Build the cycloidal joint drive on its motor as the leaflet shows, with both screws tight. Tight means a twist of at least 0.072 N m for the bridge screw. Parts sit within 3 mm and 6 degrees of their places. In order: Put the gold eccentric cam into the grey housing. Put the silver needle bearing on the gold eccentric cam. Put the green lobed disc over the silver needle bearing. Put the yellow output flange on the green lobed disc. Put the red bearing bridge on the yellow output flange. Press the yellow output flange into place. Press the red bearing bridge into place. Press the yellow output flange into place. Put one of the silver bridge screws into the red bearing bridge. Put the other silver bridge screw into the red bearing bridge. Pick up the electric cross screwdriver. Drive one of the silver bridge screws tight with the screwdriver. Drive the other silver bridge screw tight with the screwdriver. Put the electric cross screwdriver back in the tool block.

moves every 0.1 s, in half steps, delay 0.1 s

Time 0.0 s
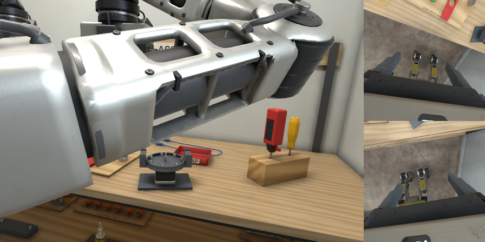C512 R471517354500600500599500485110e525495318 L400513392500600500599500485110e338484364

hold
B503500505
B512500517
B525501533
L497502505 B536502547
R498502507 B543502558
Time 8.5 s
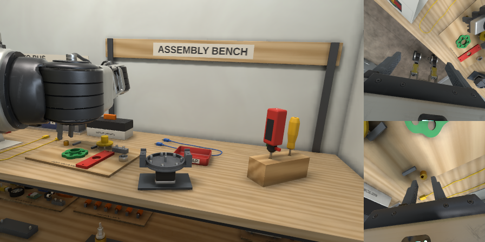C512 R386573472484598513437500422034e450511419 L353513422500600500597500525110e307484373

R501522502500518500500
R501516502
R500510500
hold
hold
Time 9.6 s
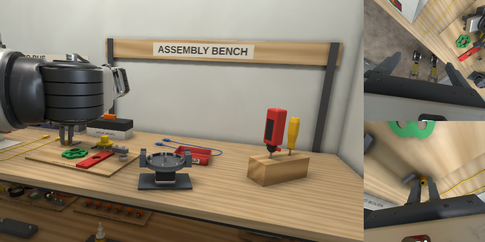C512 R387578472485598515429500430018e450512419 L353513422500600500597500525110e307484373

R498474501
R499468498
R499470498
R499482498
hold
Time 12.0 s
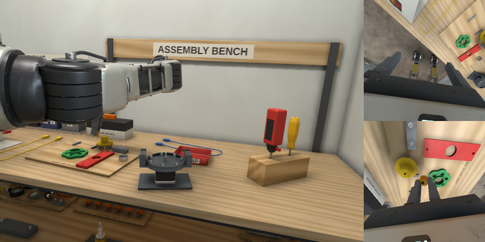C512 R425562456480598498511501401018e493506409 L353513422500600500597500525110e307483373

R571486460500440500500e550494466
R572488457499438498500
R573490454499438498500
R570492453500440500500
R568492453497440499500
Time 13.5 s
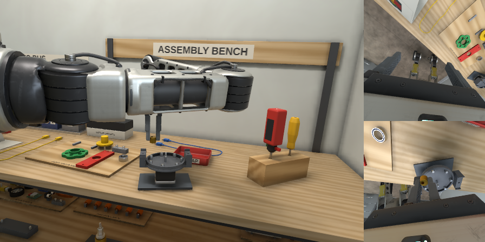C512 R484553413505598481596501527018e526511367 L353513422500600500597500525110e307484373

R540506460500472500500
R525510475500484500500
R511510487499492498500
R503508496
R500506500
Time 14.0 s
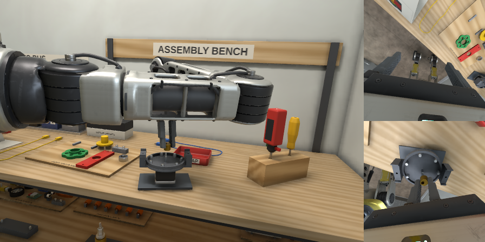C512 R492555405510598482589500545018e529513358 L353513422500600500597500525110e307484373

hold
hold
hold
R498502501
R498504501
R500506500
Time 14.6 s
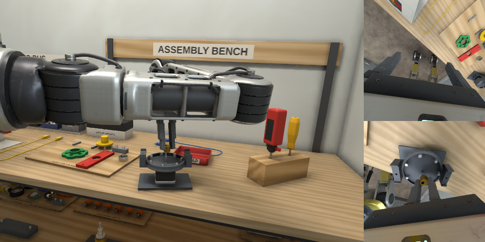C512 R491556405509598482589500545018e529513358 L353513422500600500597500525110e307484373

R500510500
R500516500
R501520502
R501522502
R500522500e498508496
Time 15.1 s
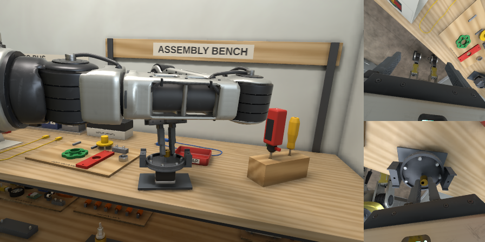C512 R491561405509598482589500545018e529513357 L353513422500600500597500525110e307484373

R500518500
R500512500
R500508500
hold
hold
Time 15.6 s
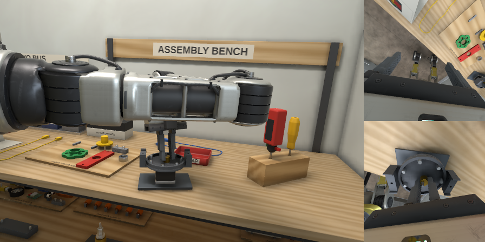C512 R491564405509598482589500545018e529514357 L353513422500600500597500525110e307484373

R500502500500500500515
R500502500500500500511
hold
hold
R500492500
R500478500
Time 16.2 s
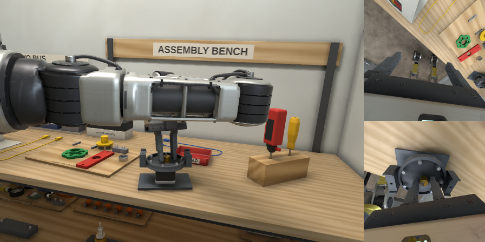C512 R491564405509598482589500545029e529514357 L353513422500600500597500525110e307484373

R499468503
R498466501
R493468504501504502507
R482470514501510502500
R462476531504520503510
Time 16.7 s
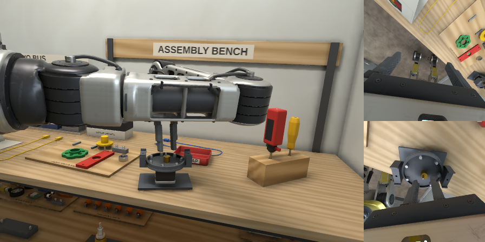C512 R490555406508598482590500543036e528513360 L353513422500600500597500525110e307484373

R441488547508530502500
R429502558510538502506
R426520565511544503500e473482569
R425534567513546502500
R427544566514548501500e466488564 Le500498500
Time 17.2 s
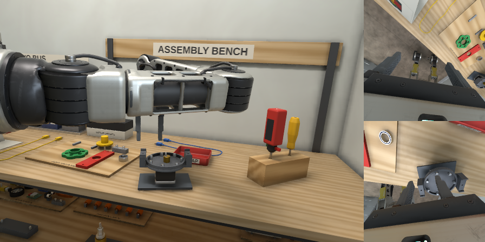C512 R473556421501599488599500510052e522509378 L353513422500600500597500525110e307483373

R429550563513546500500
R434550563513540500500
R445552554511532499505
R460548540508524498500
R476534522504516500497
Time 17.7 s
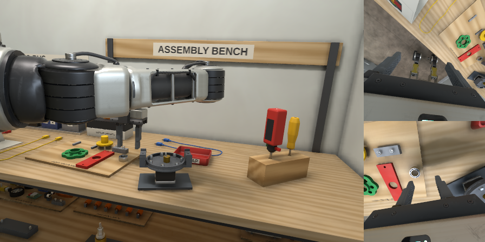C512 R455569437500600499596499473057e511509394 L353513422500600500597500525110e307483373

R491514509503506501500
hold
hold
hold
hold
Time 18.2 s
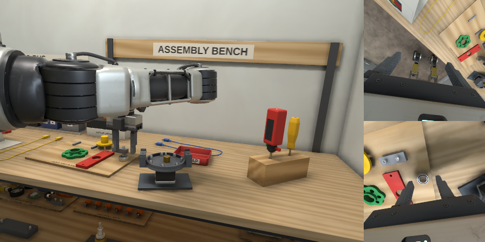C512 R453572439500600500595500468055e510510395 L353513422500600500597500525110e307483373

hold
R498510501500500500494
R496518500500500500492
R496522500
R496520500
R496518500
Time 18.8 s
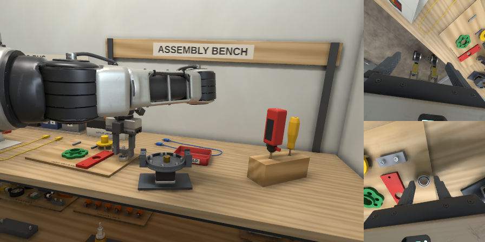C512 R452576439500600500595500468047e509511396 L353513422500600500597500525110e307483373

R498512501
R500506500
R500502500
hold
R500500500500500500460
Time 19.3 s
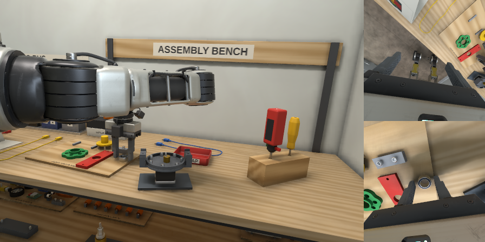C512 R452578439500600500595500468047e509512396 L353513422500600500597500525110e307483373

R500500500500500500460
R500500500500500500462
hold
R500498500
R500486500
R500472500
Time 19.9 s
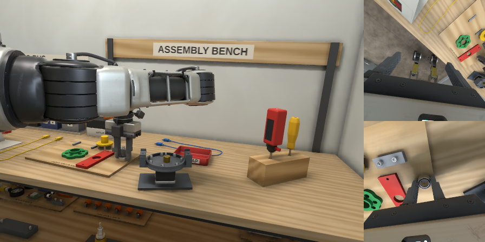C512 R452577439500600500595500468031e509511396 L353513422500600500597500525110e307483373

R500468500
R501472502
R501482502
hold
hold
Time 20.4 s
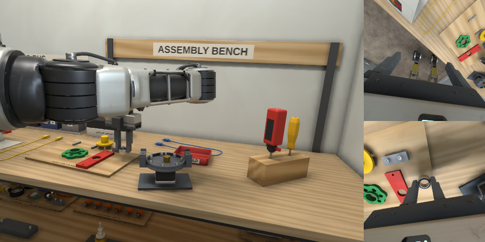C512 R452571439500600500595500468031e509510396 L353513422500600500597500525110e307483373

hold
R507484492
R517464482
R534452470
R548446458
R559448448
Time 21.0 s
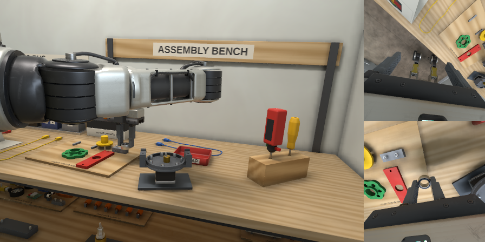C512 R456565436500600501595500468031e513509391 L353513422500600500597500525110e307483373

R566454444
R569460443
R570464440
R571472437
R571484437e524526410
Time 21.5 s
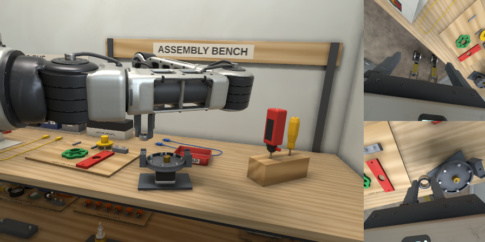C512 R476551418500600501595500468031e527511365 L353513422500600500597500525110e307483373

R567500444
R558514455e510528425
R537522471
R517524484
R505518493
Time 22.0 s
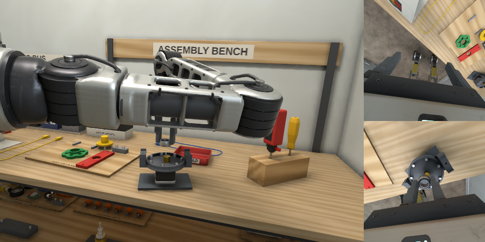C512 R490554406500600500595500469031e530517348 L353513422500600500597500525110e307483373

R502510499
R500506500
R500502500
hold
hold
R501504502
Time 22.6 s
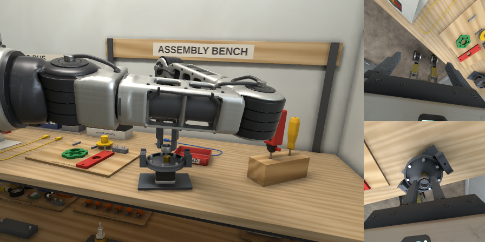C512 R491556406500600500595500468031e530517347 L353513422500600500597500525110e307483373

R501508502
R501512502
R501514502
R501516502
R501518502
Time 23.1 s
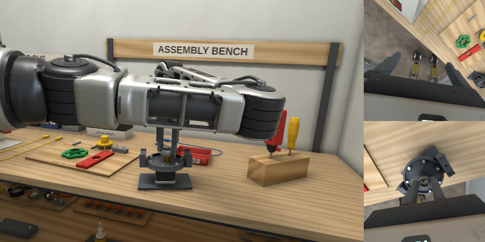C512 R491559406500600500595500469031e530517347 L353513422500600500597500525110e307483373

R500520500
R500518500
R500516500
R500512500
hold
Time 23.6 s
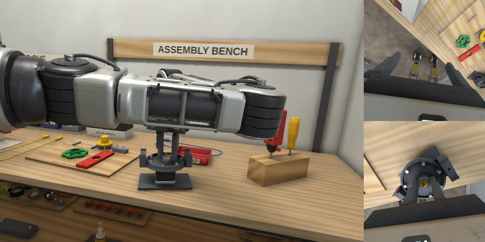C512 R491564406500600500595500468031e530516346 L353513422500600500597500525110e307483373

hold
R500502500500500500515
R500502500500500500511
hold
hold
R500496500
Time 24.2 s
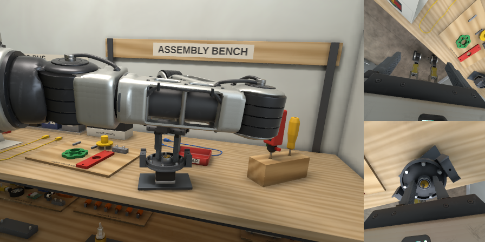C512 R491564406500600500595500468042e530516346 L353513422500600500597500525110e307483373

R500484500
R498472501
R498466501
R499466503500500500505
R487468509
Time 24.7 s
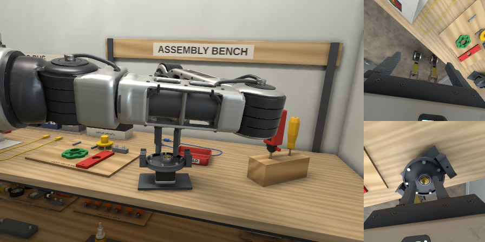C512 R491558407500600500595500468042e530516347 L353513422500600500597500525110e307483373

R470472516500500500510
R446478527
R426482535500500500504
R415492541
R412502543500500500503
